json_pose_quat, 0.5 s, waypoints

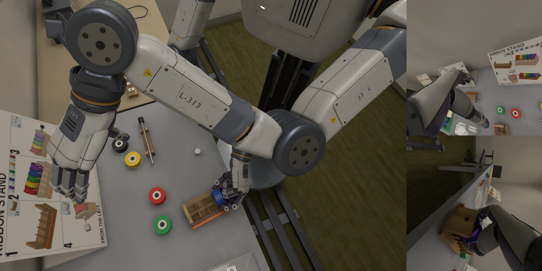R 453 87 57, 74 -31 -60, 39 92 0, 50, tips 15 13 124, 24 78 125, 7 78 126, -10 42 56, -22 42 51. L 621 -65 438, 0 0 -100, -100 0 0, 96, tips 15 12 123, 21 -106 124, 4 -106 125, -13 -107 122, -28 -104 102. Base. Camera 614 187 814, -34 -33 -88, -65 76 -4
{"right": {"position": [0.453, 0.087, 0.057], "rotation": [0.438, 0.177, 0.877, -0.086], "gripper": 0.050, "thumb": [0.015, 0.013, 0.124], "index": [0.024, 0.078, 0.125], "middle": [0.007, 0.078, 0.126], "ring": [-0.010, 0.042, 0.056], "little": [-0.022, 0.042, 0.051]}, "left": {"position": [0.621, -0.065, 0.438], "rotation": [0.000, 0.707, -0.707, 0.000], "gripper": 0.096, "thumb": [0.015, 0.012, 0.123], "index": [0.021, -0.106, 0.124], "middle": [0.004, -0.106, 0.125], "ring": [-0.013, -0.107, 0.122], "little": [-0.028, -0.104, 0.102]}, "base": [0.000, 0.000, 0.000]}

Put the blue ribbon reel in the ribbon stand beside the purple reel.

{"right": {"position": [0.452, 0.086, 0.048], "rotation": [0.442, 0.175, 0.875, -0.088], "gripper": 0.035, "thumb": [0.016, 0.017, 0.124], "index": [0.023, 0.076, 0.125], "middle": [0.007, 0.076, 0.125], "ring": [-0.010, 0.042, 0.057], "little": [-0.021, 0.042, 0.051]}, "left": {"position": [0.622, -0.065, 0.437]}}
